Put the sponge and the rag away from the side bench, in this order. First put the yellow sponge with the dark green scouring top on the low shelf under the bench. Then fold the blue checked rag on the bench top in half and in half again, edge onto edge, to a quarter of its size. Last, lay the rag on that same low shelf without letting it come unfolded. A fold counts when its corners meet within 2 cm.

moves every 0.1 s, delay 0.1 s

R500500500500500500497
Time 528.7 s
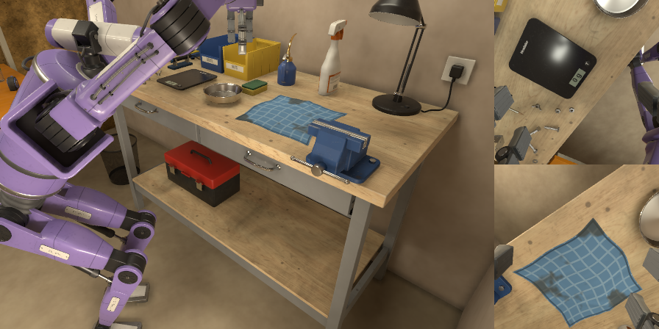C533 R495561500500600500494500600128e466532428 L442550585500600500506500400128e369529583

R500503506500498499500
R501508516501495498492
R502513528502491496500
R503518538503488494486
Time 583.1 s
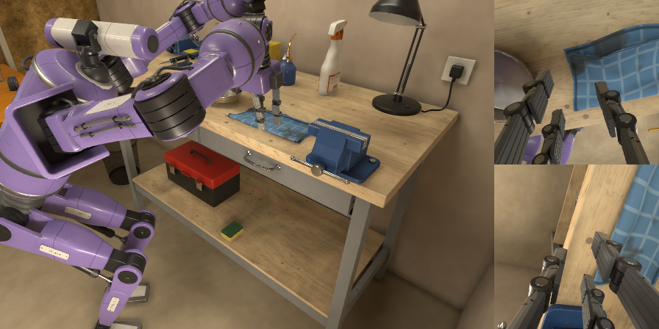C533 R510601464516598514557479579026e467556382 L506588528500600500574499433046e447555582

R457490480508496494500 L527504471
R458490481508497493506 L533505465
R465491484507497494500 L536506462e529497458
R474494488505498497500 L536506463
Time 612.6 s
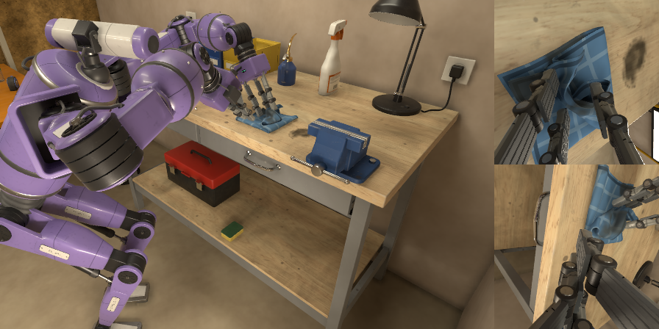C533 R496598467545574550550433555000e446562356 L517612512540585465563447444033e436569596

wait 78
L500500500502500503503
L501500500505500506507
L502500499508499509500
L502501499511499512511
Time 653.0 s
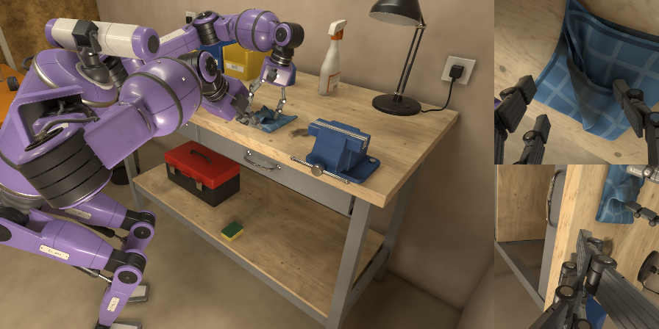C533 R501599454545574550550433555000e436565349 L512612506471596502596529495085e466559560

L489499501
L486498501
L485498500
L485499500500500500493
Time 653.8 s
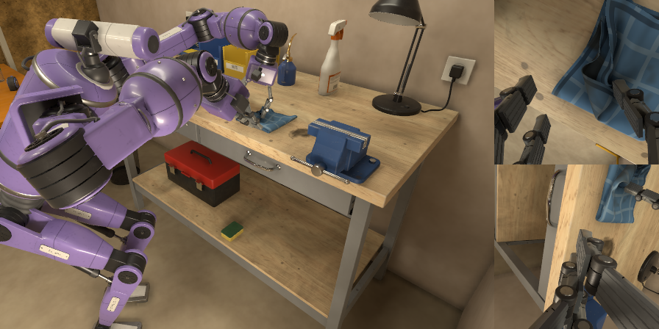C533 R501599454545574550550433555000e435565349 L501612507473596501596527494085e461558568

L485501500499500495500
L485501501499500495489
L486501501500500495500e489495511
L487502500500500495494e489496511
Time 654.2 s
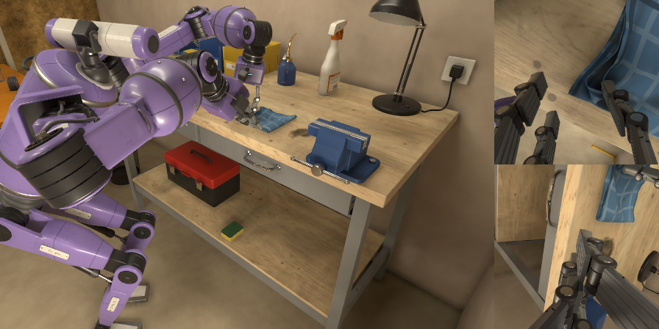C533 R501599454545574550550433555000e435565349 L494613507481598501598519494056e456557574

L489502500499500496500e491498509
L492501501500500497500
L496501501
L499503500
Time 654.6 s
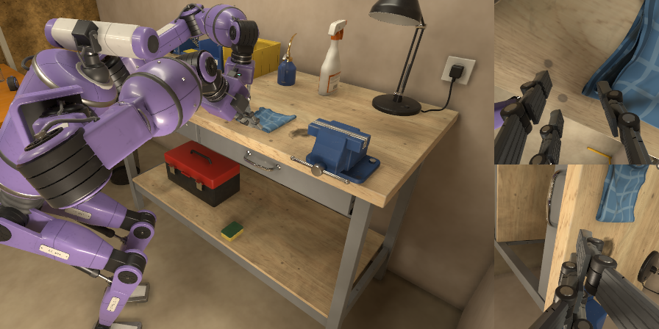C533 R501599454545574550550433555000e436565349 L489613507488599501599512494050e452556578

hold
L500500500
L500493500
L500486500
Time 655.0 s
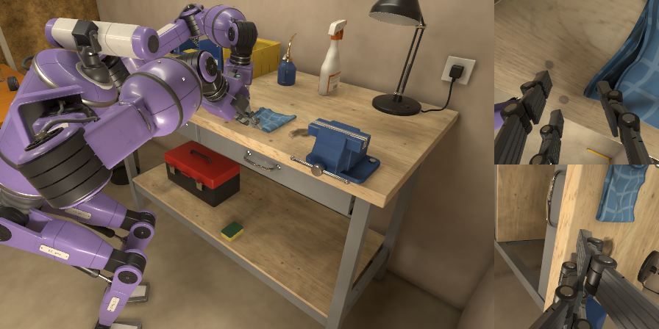C533 R501599454545574550550433555000e436565349 L489614507488599501599512494050e452556578

L500477499
L501470500
L508467506
L516468511
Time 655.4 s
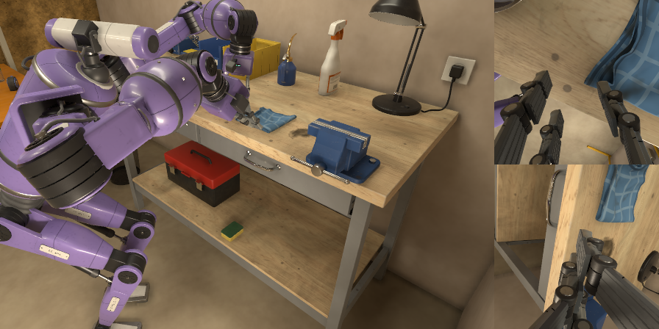C533 R501599454545574550550433555000e436565349 L489604507488599501599512494050e451553577

L524472515e501491493
L528477516500500500500e503492491
L524485513
L517493509
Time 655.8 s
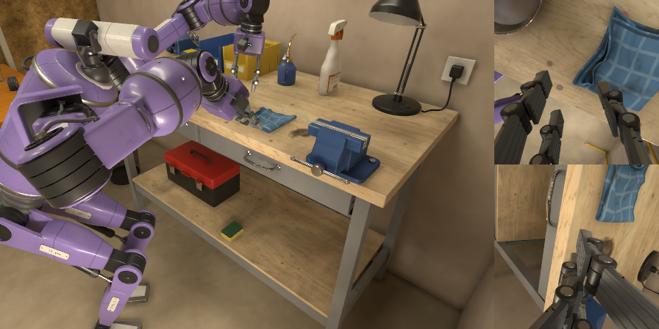C533 R501599454545574550550433555000e436565349 L499592513488599500599512494050e452550574

L509498505
L503500502
hold
L500500500
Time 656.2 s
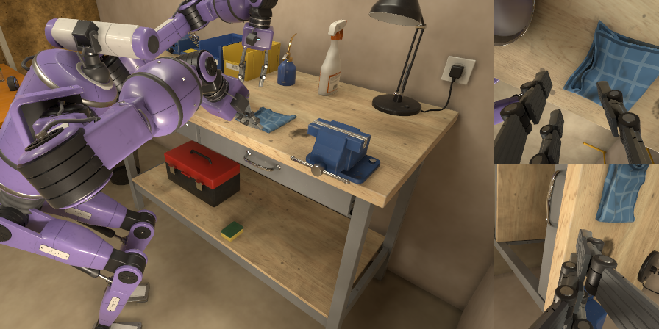C533 R501599454545574550550433555000e436565349 L504590516488599501599512494050e453550573

hold
hold
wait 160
R499504500501498499510 L501504497500504499495
R498508500503497498529 L502508495499509499485
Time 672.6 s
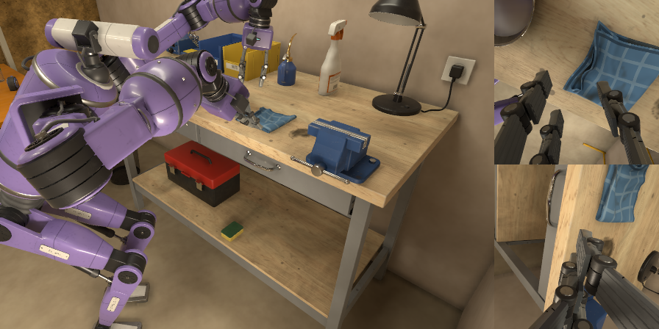C533 R501599454545574550550433555000e436565349 L504590516488599501599512494050e453550573

R496512499505495497500 L502511493499513498500
R495515499506494496540 L503513492499515497475
R495516499506494495540 L503514491499516497500
R495516499506493495540 L504515490499517497490
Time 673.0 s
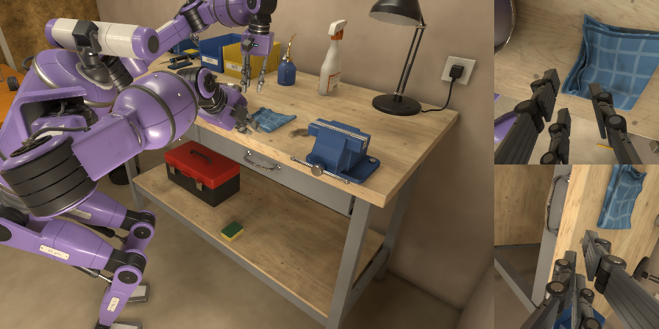C533 R499604454545569557543427553012e430567346 L504594513491600502597509476025e454552572

R494516499506493496535 L504515491498517497500
R495516499506494496526 L503515491498517497490
R496513499505495496500 L503515491499517497500e502504500
R497510499504496497500 L503516491499516497492
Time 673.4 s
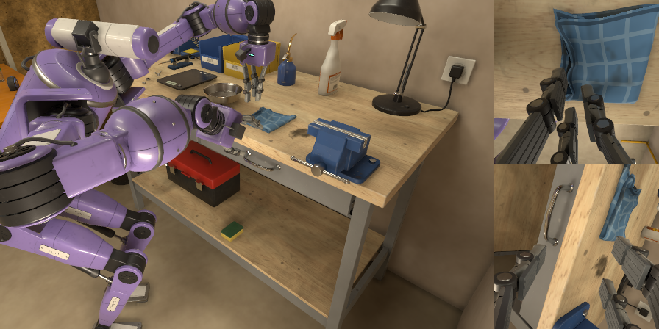C533 R497611454543560568532420550076e423568342 L506601509496600501587504452007e456555572

R498505500 L503517492499513498500
L502519495499509499500
L501520498499505499500
L499519500
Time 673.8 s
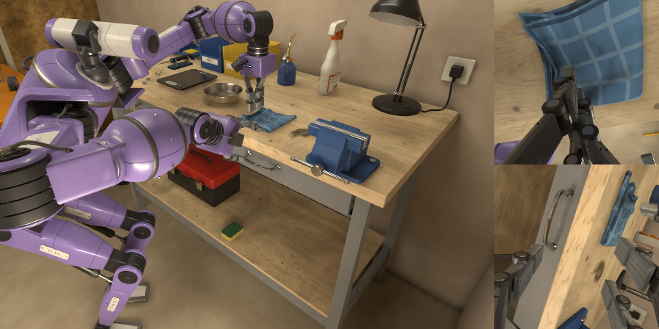C533 R496613454542556571528417548077e421569342 L507609506499600500576501435000e457558572

L497514502
L495509505
L494504506
L492502507
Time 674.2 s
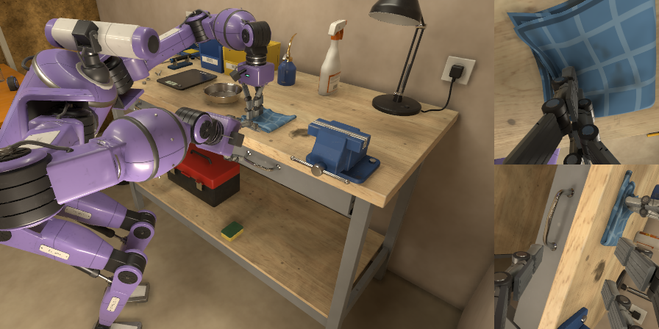C533 R496613454542556571528417548077e421569342 L506615506500600500575500434000e457561575

L492500507
L493500507
L494500506
L495501504
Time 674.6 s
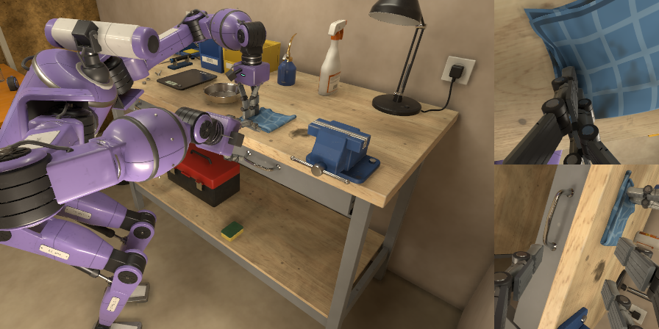C533 R496613454542556571528417548077e421569342 L503615509500600500575500434000e454561578

L497503502
L499505501
L500504500
hold
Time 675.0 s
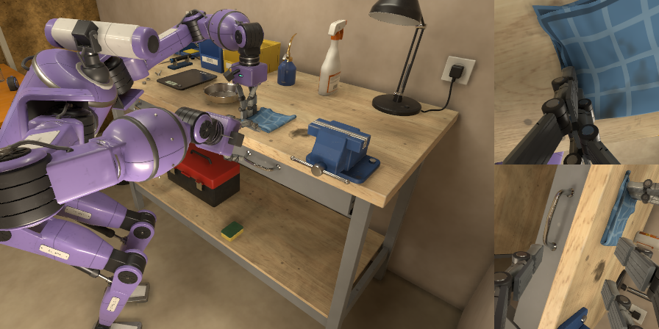C533 R496613454542556571528417548077e421569342 L501617511500600500575500434000e453562580

hold
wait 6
L500499500
L500493500e498493499
L500487500500500500510
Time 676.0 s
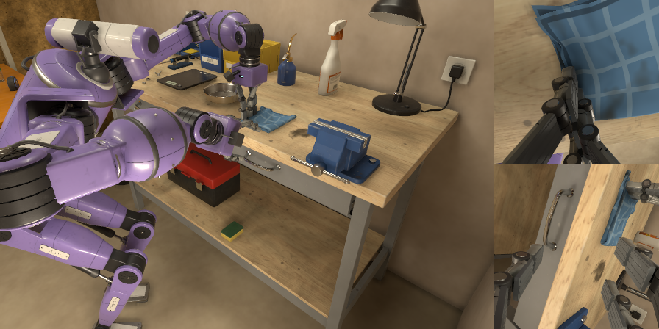C533 R496613454542556571528417548077e421569342 L501617511500600500575500434000e453562579

L501484500500500500508
L501484500500501500519
L504482498500505500500
L508481497500510500523
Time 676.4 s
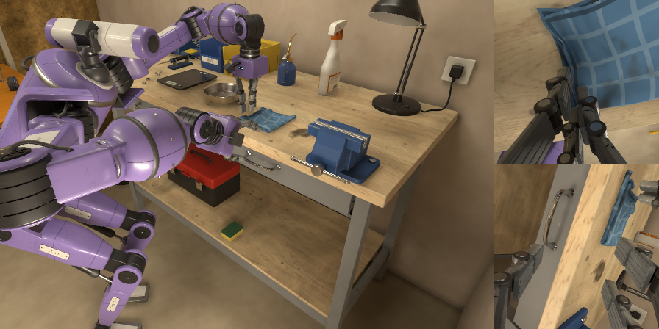C533 R496613454542556571528417548077e421569342 L502610511500600500574500433006e452559579

L511486496500513500500
L513492496500515500513
L513496496501516500500
L513496496501516500506
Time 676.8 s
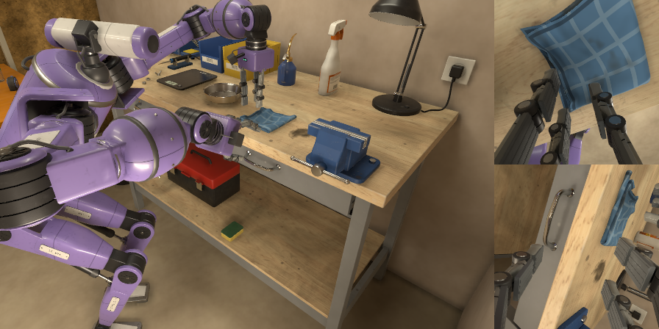C533 R496613454542556571528417548077e421569342 L507604509500600500558500419031e455558575

L513496496500516499500
L512497496500516499506
L512497496500516500500e505497491
L513496496500516500506e506498490
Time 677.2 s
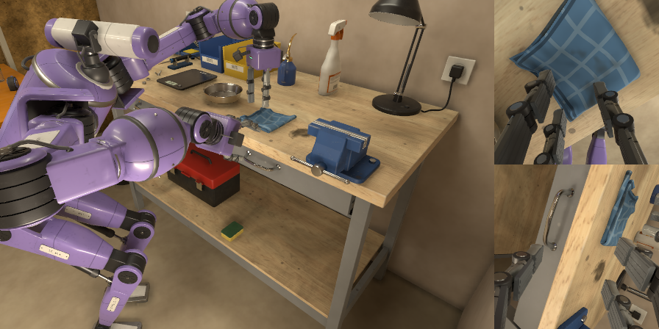C533 R496613454542556571528417548077e421569342 L512603507500600500536500407042e459558571

L513496495500516500500e506499490
L513497496500515500504e507501490
L511497497500513499500
L507498497500509499500
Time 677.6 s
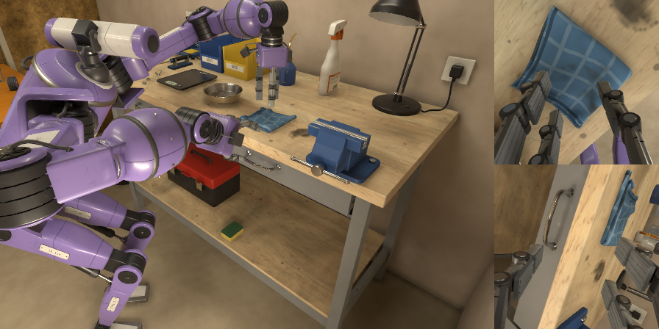C533 R496613454542556571528417548077e421568342 L518601505499600500513500401051e462558566

L503499498500505500500
hold
hold
hold
L502507499500500499496
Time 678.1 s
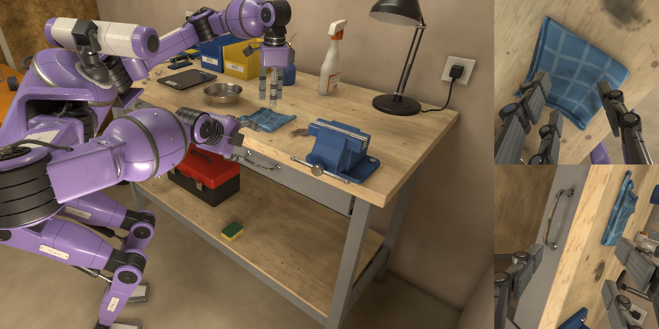C533 R496613454542556571528417548077e421568342 L519600505500600500506500400051e463558564

L504515497500500500489
L506523496
L506527495
L503524496
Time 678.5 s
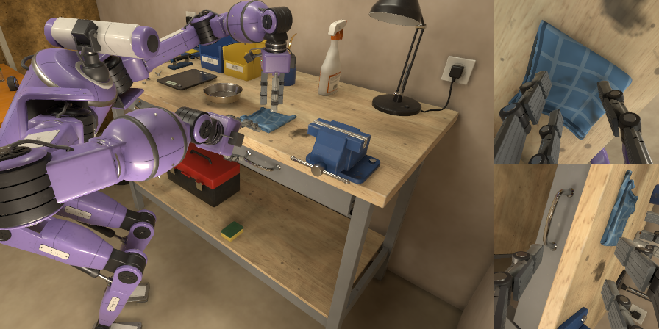C533 R496613454542556571528417548077e421568342 L521606504500600500506500400047e464561564

L501517498
L500511500
L500509500
L500505500
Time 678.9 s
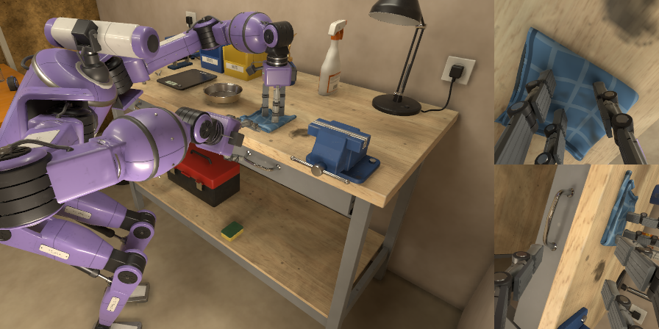C533 R496613454542556571528417548077e421568342 L522615502500600500506500400040e466565564

hold
hold
L500500500500499499500
L500501500500497500500
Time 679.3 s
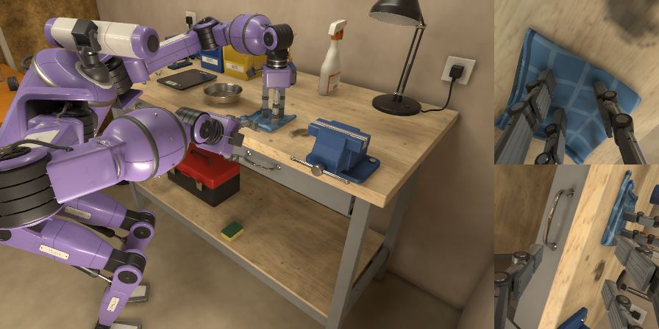C533 R496613454542556571528417548077e421568342 L522616502500600500506500400040e466565564

L500503500500494500500
L500504500500490500500
L500503500500486500500
L500503500500483500500
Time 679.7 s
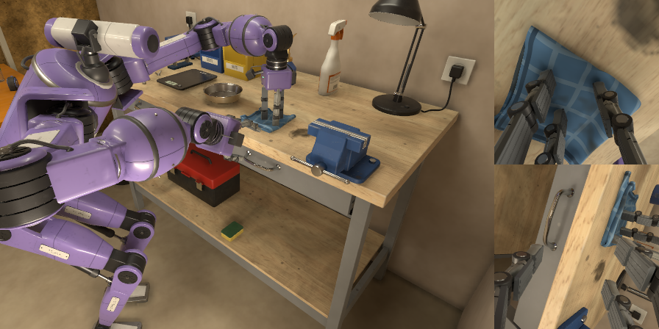C533 R496613454542556571528417548077e421568342 L522617502500600500518500402040e466566564

L500503500500482500500
L500503500500482500500
L500503500500482500500
L500503500500485500500
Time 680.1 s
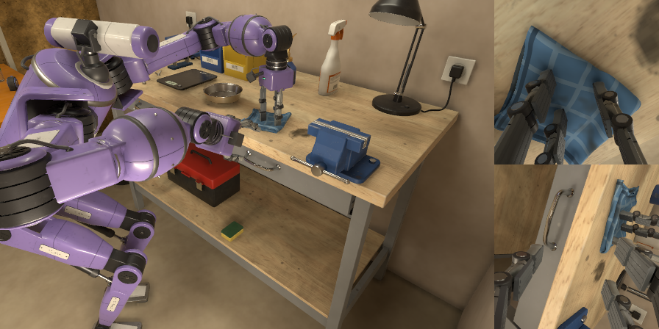C533 R496613454542556571528417548077e421568342 L522617502501600500544500410040e466566564

L500503500500490501500
L500503500500495501500
hold
hold
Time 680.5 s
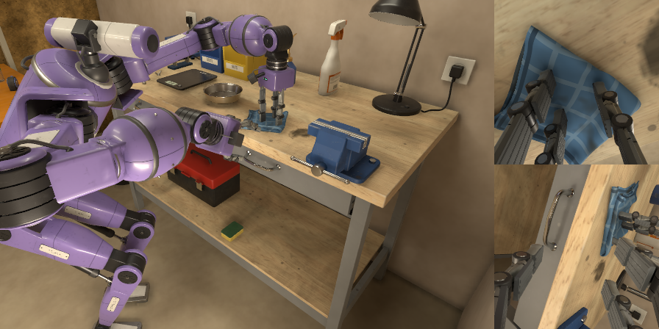C533 R496613454542556571528417548077e421568342 L522617502500600501555500417040e466565564

L500503500499499500500
L500503500499495500500
L500504500500490500500
L500503500500486500500
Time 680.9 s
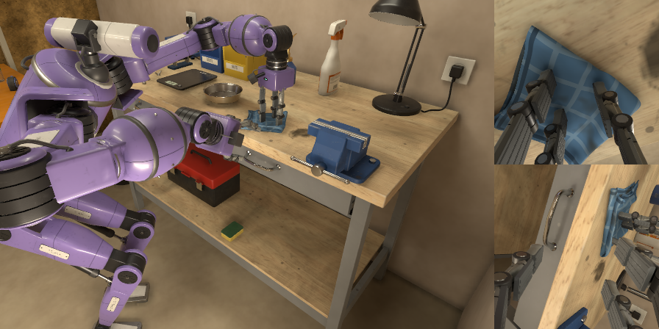C533 R496613454542556571528417548077e421568342 L522617502500600500560500420040e465565564

L500503500500484500500
L501503500500482500500
L500503500500481500500
L500503498499482500500
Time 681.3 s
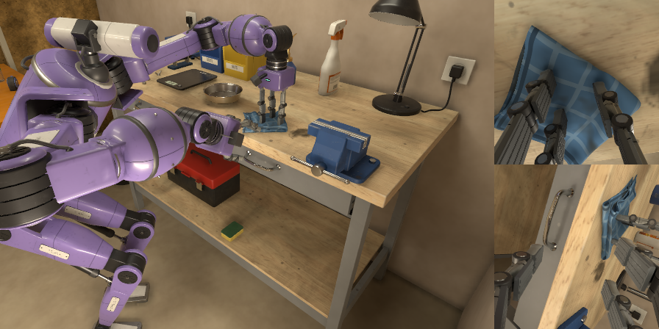C533 R496613454542556571528417548077e421568342 L522617503500600501578500438040e465565564

L499503497499482500500
L498503494500482500500
L498503491500482500500
L497503489500482500500
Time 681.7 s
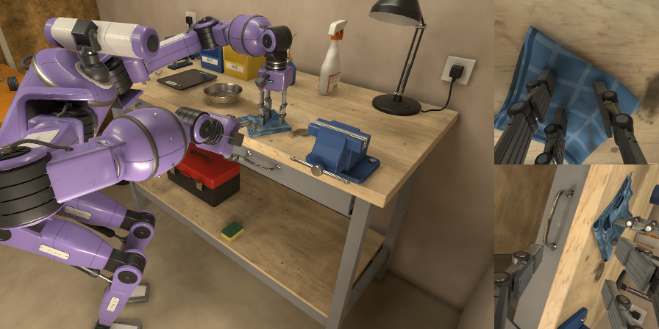C533 R496613454542556571528417548077e421568342 L521617501501600500592500461040e466565564

L496503488499481500500
L496503487499481500500
L496503485500482501500
L496503484500482501500
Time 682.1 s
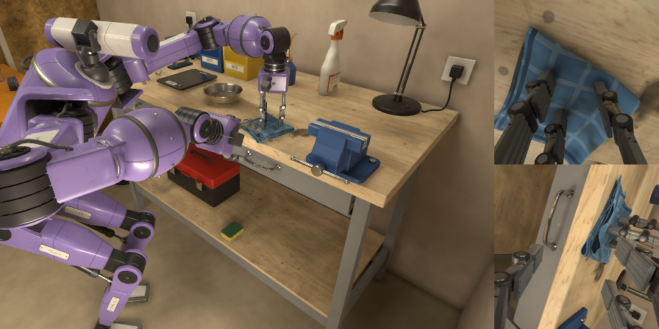C533 R496613454542556571528417548077e421568342 L520617496500600500599500489040e467564561

L496503484499483500500
L495503485499486500500
L495503485500490500500
L496503486500495500500
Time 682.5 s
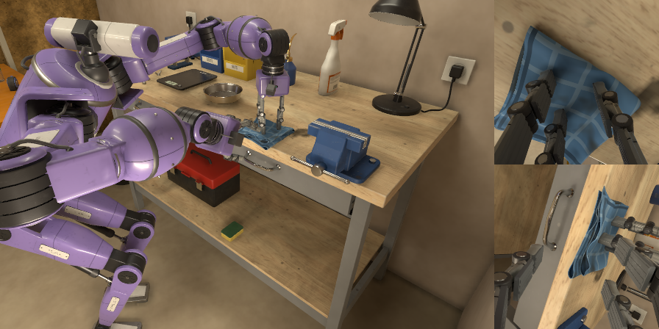C533 R496613454542556571528417548077e421568342 L518617489500600500599500512040e469564558

L496503487
L497503489
L498503490
L498503493
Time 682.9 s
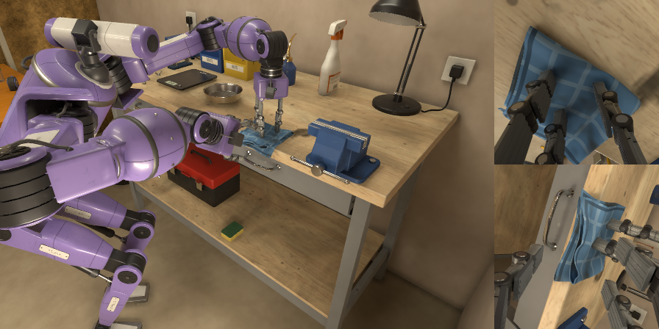C533 R496613454542556571528417548077e421568342 L517617484500600500599500515040e470563554

L499503495
hold
hold
hold
